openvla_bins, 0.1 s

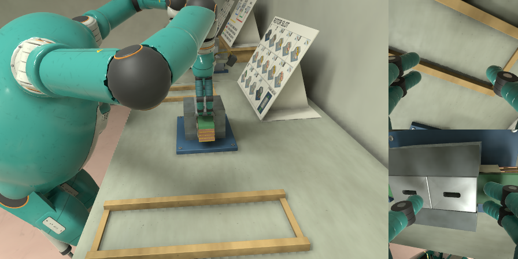R 25 -76 825, 4 77 63, 4 63 -77, 66, tips 0 -42 145, 12 41 146, -12 41 147. L -51 -239 1184, 5 90 43, 93 -21 32, 72, tips 0 46 145, 12 -44 147, -12 -44 147. Base. Camera 401, -5 -90 -43

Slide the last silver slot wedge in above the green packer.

128 123 122 124 128 129 133 128 128 128 128 128 128 128 128 128 128 128 128 128 128 128 147 128 128 128 128 128 128 128 128 128 128 128 128
